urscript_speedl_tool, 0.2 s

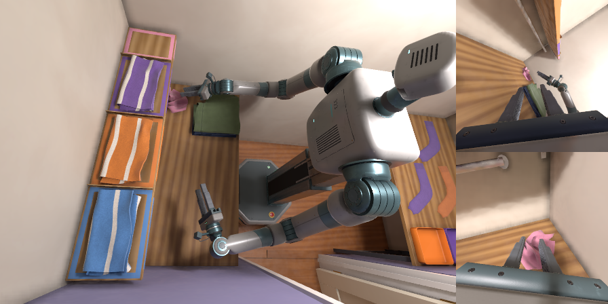R -63 1065 746, -85 51 13, 30 26 92, 36. L 49 986 181, -32 19 93, 33 -90 30, 45. Base. Camera 1202, 16 92 35, 98 -17 0

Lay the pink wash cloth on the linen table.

speedl(in_tool([-0.020, 0.062, 0.062, -0.21, -0.24, -0.03]), a=5) # right
rq_move(182) # right
speedl(in_tool([-0.012, -0.025, 0.004, 0.14, 0.06, 0.70]), a=5) # left
rq_move(164) # left
set_base([0.000, 0.000, 0.00])
